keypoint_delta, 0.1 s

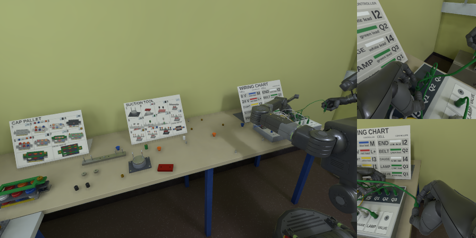R 1028 594 1162, -63 77 -7, -11 0 99, 2, tips 18 34 106, 18 56 108, 6 45 62, -10 43 56, -22 42 51. L 830 646 1193, 57 80 -19, -31 0 -95, 14, tips 17 -27 107, 17 -68 108, 7 -44 74, -10 -40 64, -22 -39 59. Base. Camera 1496, -3 46 89, 100 6 0

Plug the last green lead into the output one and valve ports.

R490500495500500506501500497t500504498i502494497m500499501r500500500l501499501 L487484503502500505499500496t500500500i500501500m500500500r500500502l500500500 B500500500
